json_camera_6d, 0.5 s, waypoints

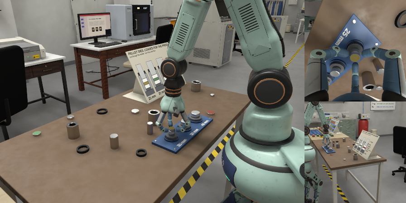R 76 111 917, 0 92 39, -90 -17 40, 35, tips 0 -26 132, 22 13 132, -22 13 132. Base. Camera 511, 0 -92 -39
{"arm": {"position": [0.076, 0.111, 0.917], "rotation": [-0.432, 0.348, -0.832, -0.902, -0.169, 0.397], "gripper": 0.035, "thumb": [0.000, -0.026, 0.132], "index": [0.022, 0.013, 0.132], "middle": [-0.022, 0.013, 0.132]}, "base": [0.000, 0.000, 0.000]}

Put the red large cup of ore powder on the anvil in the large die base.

{"arm": {"position": [0.104, 0.065, 0.952], "rotation": [-0.492, 0.334, -0.804, -0.871, -0.196, 0.451], "gripper": 0.050, "thumb": [0.000, -0.033, 0.134], "index": [0.029, 0.016, 0.134], "middle": [-0.029, 0.017, 0.134]}, "base": [0.000, 0.000, 0.000]}
